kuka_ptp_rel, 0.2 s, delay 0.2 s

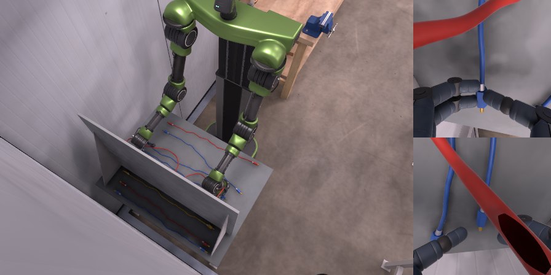R joints 6 11 66 -23 -104 -12, 494 -337 875, 20 -24 -95, 96 22 15, 36, tips 0 -27 130, 12 26 130, -12 26 131. L joints -2 11 67 -14 -108 0, 496 269 878, 20 23 -95, -98 12 -17, 4, tips 0 10 126, 12 -11 130, -12 -11 131. Torso joints 828. Base. Camera 900 477 2692, -34 -25 -91, -54 84 -3

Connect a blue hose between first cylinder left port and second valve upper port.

R: PTP_REL {A1 -0.01, A2 0.06, A3 -0.10, A4 0.00, A5 0.02, A6 0.02}
R: GRIP(36.3)
L: PTP_REL {A1 0.00, A2 0.05, A3 -0.10, A4 0.00, A5 0.03, A6 0.00}
L: GRIP(0.0)
